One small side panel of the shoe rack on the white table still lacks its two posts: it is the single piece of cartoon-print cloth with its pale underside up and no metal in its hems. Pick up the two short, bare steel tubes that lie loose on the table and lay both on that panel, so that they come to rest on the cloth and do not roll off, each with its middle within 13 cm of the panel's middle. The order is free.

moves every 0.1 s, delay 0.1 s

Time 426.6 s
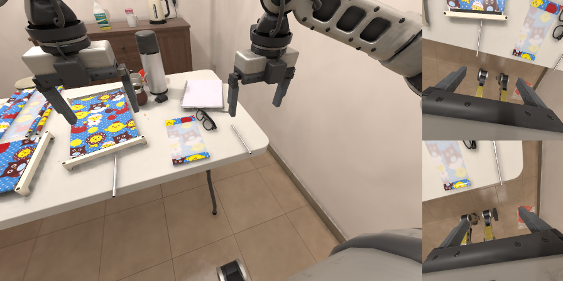C546 R528561333500600500594500533110e593527312 L446555319500600500594500534110e400511265

hold
R500502500 L500502500
R500508500e500508500 L500508500e500508500
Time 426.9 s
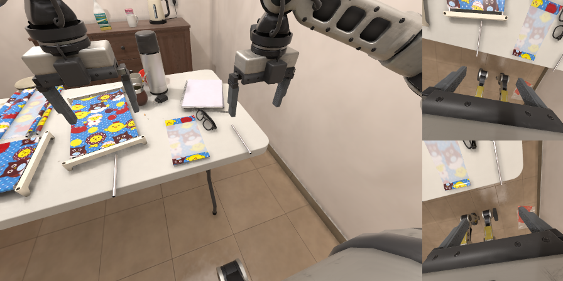C546 R528561333500600500594500533110e593527312 L446555319500600500594500533110e400511265

R500516500e500516500 L500516500e500516500
R500522500e500521500 L500523500e500522500
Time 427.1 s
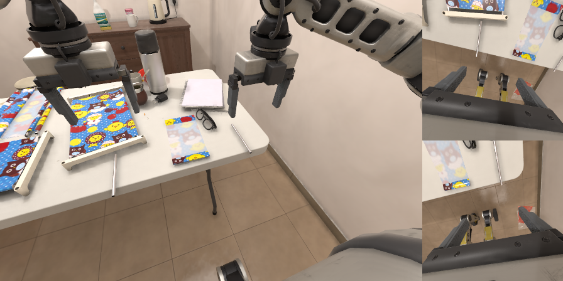C546 R528562333500600500594500533110e593527312 L446557319500600500594500533110e400511265

R500526500e501524500 L500526500e499524500
R500524500e501523500 L500524500e499523500
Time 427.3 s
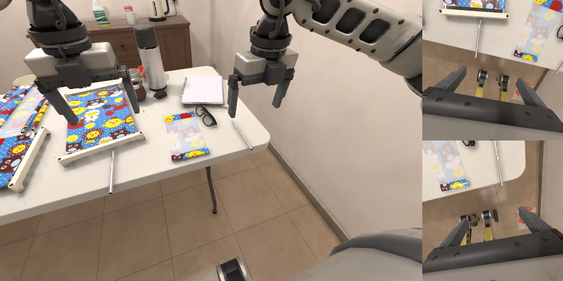C546 R525563337500600500594500533110e591528316 L444558323500600500594500533110e397512269

R500521500e500520500 L500520500e500520500
R500520500e500520500 L500520500e500520500
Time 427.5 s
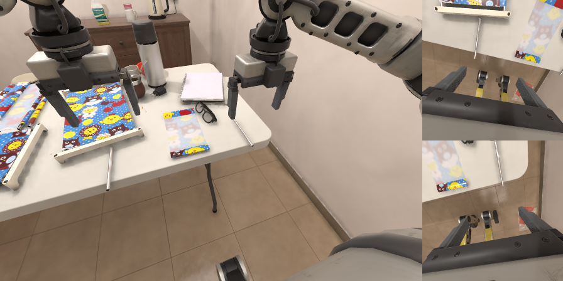C546 R525565335500600500594500533110e591530314 L444559321500600500594500533110e397514267

R500520500e500520500 L500520500e500520500
R500520500e500520500 L500520500e500520500
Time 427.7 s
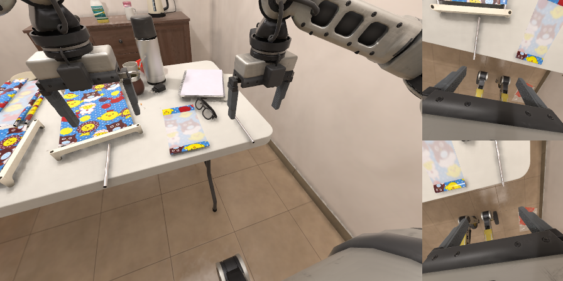C546 R527564334500600500595500532110e593529312 L446558321500600500595500533110e399513267

R500520500e500520500 L500520500e500520500
R500519500e500520500 L500519500e500520500
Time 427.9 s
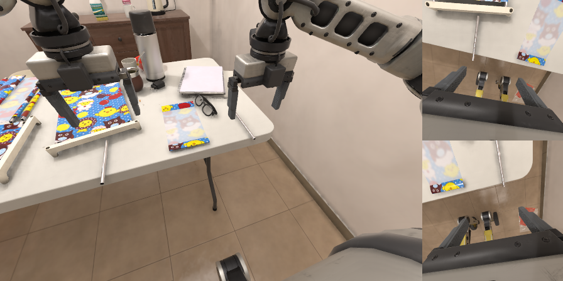C546 R528563334500600500594500533110e593528313 L446558321500600500594500533110e399511267

R500517500e500518500 L500517500e500518500
R500511500e499515501 L500511500e501514499
